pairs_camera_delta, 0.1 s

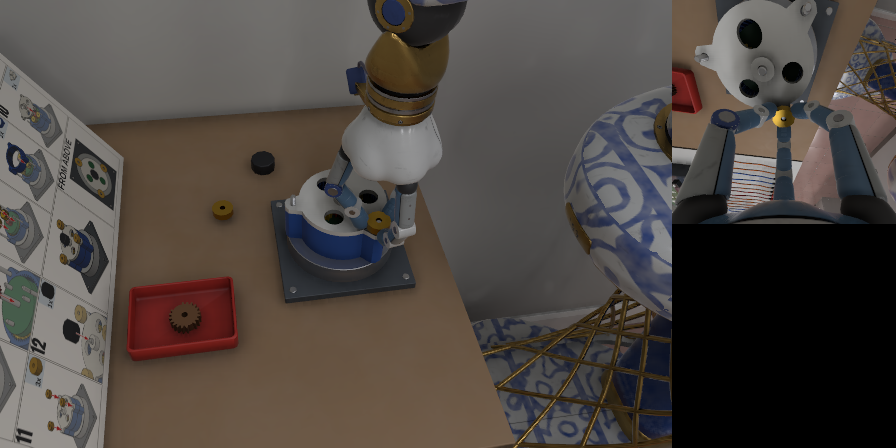R 46 -4 630, -6 66 75, 98 16 -7, 19, tips 0 -18 146, 15 9 146, -15 9 147. Base. Camera 565, 5 -66 -75

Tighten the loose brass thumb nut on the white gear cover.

position x=-1 y=-1 z=-1 rotation rx=+0.1 ry=+4.4 rz=+4.2 grip=-13 thumb thumb_x=+0 thumb_y=-1 thumb_z=+0 index index_x=+0 index_y=+1 index_z=+0 middle middle_x=-1 middle_y=+0 middle_z=+0 | base forward=+0 left=+0 turn_left=+0.0
